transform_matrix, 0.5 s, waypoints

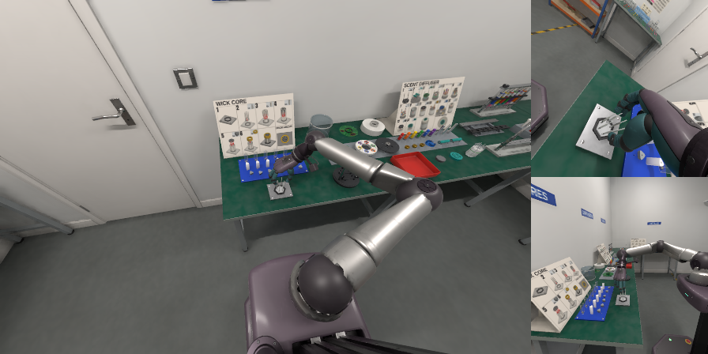R 492 -4 866, -2 2 -100, 1 100 2, 40, tips 15 19 124, 24 74 125, 6 75 125, -10 41 65, -21 38 59. Base. Head -9 52. Camera 17 141 1517, 61 -9 -79, -15 -99 0
matrix: -1.000 0.014 -0.022 0.492 0.013 1.000 0.025 -0.004 0.023 0.025 -0.999 0.866; gripper: 0.040; thumb: 0.015 0.019 0.124; index: 0.024 0.074 0.125; middle: 0.006 0.075 0.125; ring: -0.010 0.041 0.065; little: -0.021 0.038 0.059
base: 0.000 0.000 0.000
head: -0.150 0.901

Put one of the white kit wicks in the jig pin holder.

matrix: -1.000 0.014 -0.023 0.492 0.013 1.000 0.024 -0.007 0.023 0.024 -0.999 0.893; index: 0.024 0.075 0.125; middle: 0.007 0.074 0.125
